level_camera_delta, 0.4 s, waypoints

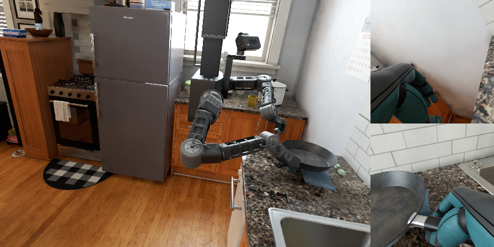R 563 605 965, 35 78 52, 76 8 -64, 0, tips 15 42 122, 21 51 123, 6 45 122, -12 48 121. L 644 596 1335, 21 96 15, -80 26 -54, 23, tips 14 -28 124, 21 -65 126, 4 -66 125, -13 -66 122. Base. Camera 1597, 3 40 92, 100 -7 0

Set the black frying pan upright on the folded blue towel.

R543532502503509497500t495527486i498479488m499496497 L501499500500500500499t500500500i500499500m500499500r500500500 B500500500
